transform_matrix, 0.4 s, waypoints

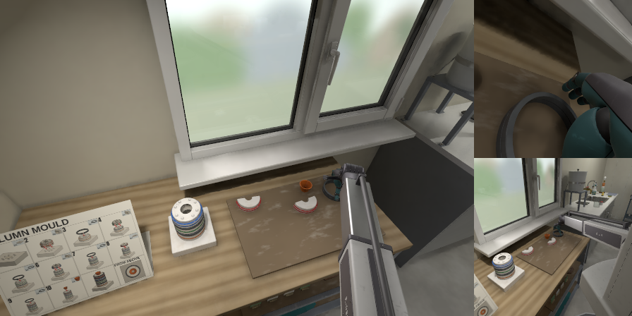R 871 68 40, -1 -9 -100, 98 18 -3, 93, tips 15 -29 111, 21 122 107, 4 123 111, -12 122 109, -29 116 86. Base. Camera 31 205 883, 67 30 -68, 40 -92 0
matrix: -0.178 0.984 -0.014 0.871 0.981 0.176 -0.086 0.068 -0.082 -0.029 -0.996 0.040; gripper: 0.093; thumb: 0.015 -0.029 0.111; index: 0.021 0.122 0.107; middle: 0.004 0.123 0.111; ring: -0.012 0.122 0.109; little: -0.029 0.116 0.086
base: 0.000 0.000 0.000

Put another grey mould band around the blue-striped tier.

matrix: -0.177 0.984 -0.013 0.871 0.981 0.176 -0.086 0.068 -0.082 -0.028 -0.996 0.038; thumb: 0.015 -0.026 0.114; index: 0.021 0.118 0.110; middle: 0.004 0.119 0.114; ring: -0.012 0.117 0.112; little: -0.028 0.114 0.088
